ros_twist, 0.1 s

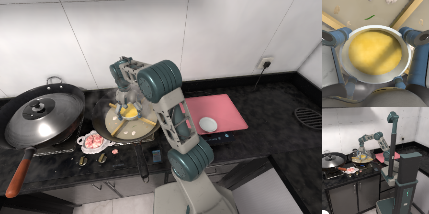R 533 355 143, 0 0 -100, 57 82 0, 123, tips 0 -71 157, 72 0 158, 0 71 158, -72 0 158. Base. Head 2 49. Camera 18 165 757, 66 2 -75, 3 -100 0

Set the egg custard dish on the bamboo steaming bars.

twist: {linear: {x: 0.000, y: 0.000, z: 0.000}, angular: {x: 0.00, y: 0.00, z: 0.00}}
gripper: {position: 0.127}
thumb: {thumb_x: 0.000, thumb_y: -0.025, thumb_z: 0.000}
index: {index_x: 0.026, index_y: 0.000, index_z: -0.001}
middle: {middle_x: 0.000, middle_y: 0.026, middle_z: 0.000}
ring: {ring_x: -0.024, ring_y: 0.000, ring_z: 0.000}
cmd_vel: {linear: {x: 0.000, y: 0.000}, angular: {z: 0.00}}
head: {pan: 0.00, tilt: 0.00}
